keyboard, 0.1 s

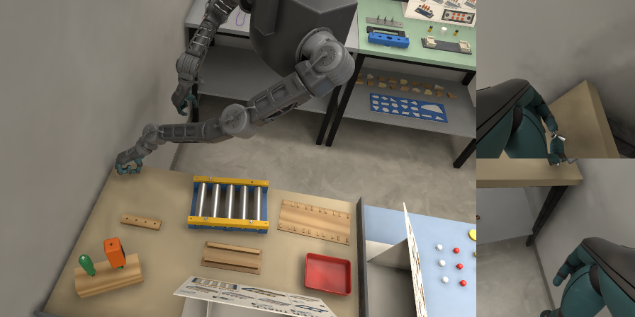R -137 1127 1171, 37 90 21, -79 43 -45, 23, tips 15 20 124, 15 73 126, 6 43 74, -10 40 66. L -356 1203 876, -7 96 -28, 99 11 12, 4, tips 17 -31 107, 19 -56 108, 6 -43 74, -10 -40 66. Base. Camera 1211, 5 78 63, 100 -6 0

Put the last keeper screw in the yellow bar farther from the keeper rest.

L> r1 x3 middle 0 0 -1
